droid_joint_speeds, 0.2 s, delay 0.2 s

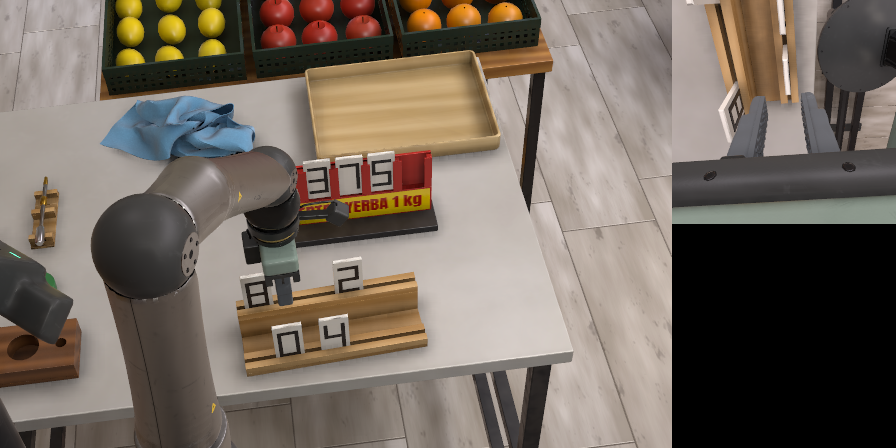R joints 43 -1 20 131 0 50 65, 346 -131 176, 1 0 -100, -100 -3 -1, 28. Torso joints 469. Camera -630 -139 1356, 68 -5 -74, -13 -99 -6

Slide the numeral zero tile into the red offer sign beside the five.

[0.00, 0.01, 0.00, 0.00, -0.01, -0.01, 0.00, 0.75, 0.000]
